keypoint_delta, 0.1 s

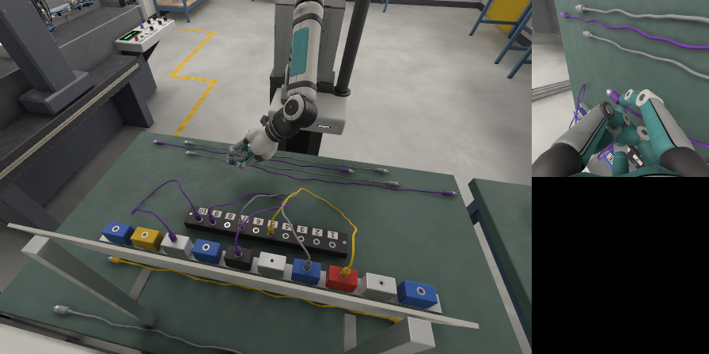R -86 548 553, -69 72 1, 42 42 -80, 22, tips 0 23 110, 9 -2 144, -16 -18 82, -5 8 144, -23 -8 146. Base. Camera 619, 0 75 66, 100 0 0

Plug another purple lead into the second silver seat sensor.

R502461480517520477509500477t500504490i494504496m503501512r507495495l500500500 B500500500
